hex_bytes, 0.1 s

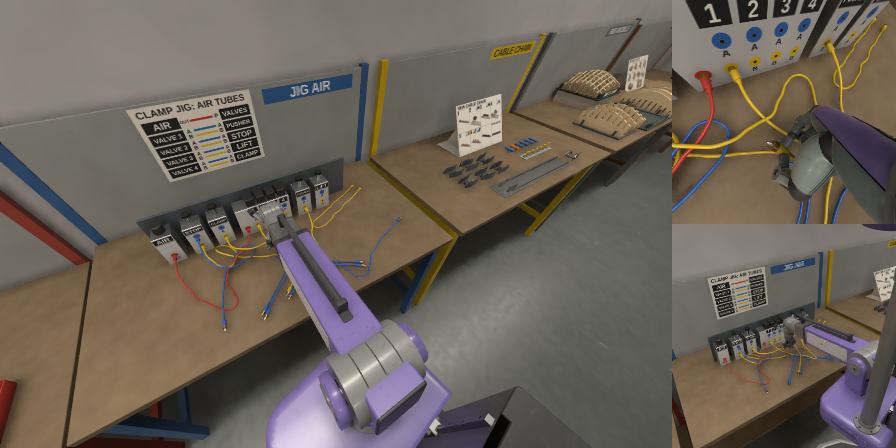R -256 777 595, -39 86 -32, 40 48 78, 0, tips 16 36 104, 20 57 104, 7 33 70, -8 29 64, -17 31 57. Base. Camera 838, 0 73 68, 100 0 0

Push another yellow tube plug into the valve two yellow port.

83C8587ED7FA89E913FF5800800800800800800800800800800800800800800800800800800
